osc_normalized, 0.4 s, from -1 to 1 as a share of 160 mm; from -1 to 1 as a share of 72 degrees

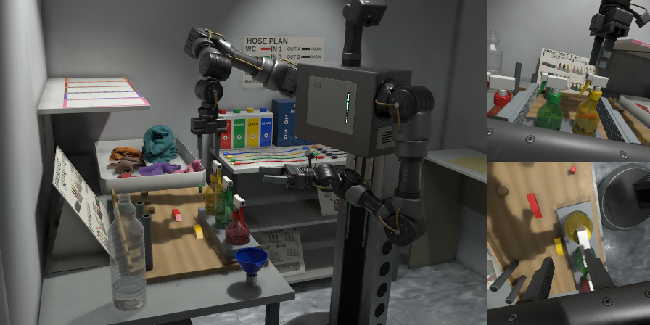R 490 -186 270, 0 1 -100, -96 29 0, 45. L 371 -36 222, 88 -47 9, -47 -88 0, 86. Base. Camera 1287 1106 695, -56 -77 -29, -81 58 2

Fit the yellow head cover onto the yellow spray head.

[0.327, 0.000, -0.068, 0.006, 0.033, -0.022, 0.30, 0.000, 0.000, 0.000, 0.000, 0.000, 0.000, -0.56, 0.000, 0.000, 0.000]
